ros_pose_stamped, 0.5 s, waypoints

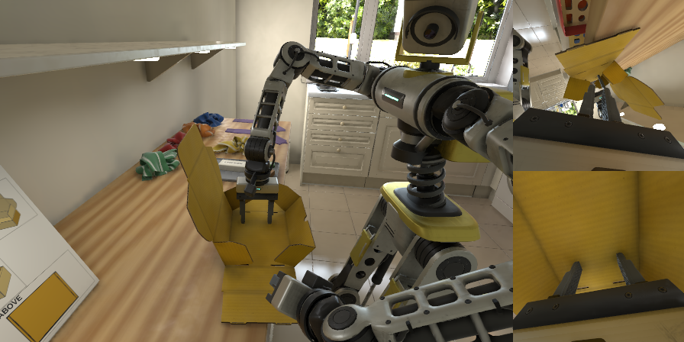R 429 -3 15, 0 0 -100, 100 1 0, 64. L 389 319 82, 30 -85 -42, 83 2 56, 14. Base. Camera 448 740 487, -2 -92 -40, -100 1 2
right_pose: {position: {x: 0.4291, y: -0.0030, z: 0.0149}, orientation: {x: -0.705, y: -0.709, z: 0.000, w: 0.000}}
right_gripper: {position: 0.0644}
left_pose: {position: {x: 0.3886, y: 0.3192, z: 0.0815}, orientation: {x: 0.685, y: 0.493, z: -0.149, w: 0.515}}
left_gripper: {position: 0.0142}
base: {forward: 0.0000, left: 0.0000, turn_left: 0.000}

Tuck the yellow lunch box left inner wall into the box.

right_pose: {position: {x: 0.4281, y: -0.0040, z: 0.0080}, orientation: {x: -0.704, y: -0.711, z: 0.003, w: 0.002}}
right_gripper: {position: 0.0646}
left_pose: {position: {x: 0.3727, y: 0.3445, z: 0.0671}, orientation: {x: 0.709, y: 0.398, z: -0.095, w: 0.574}}
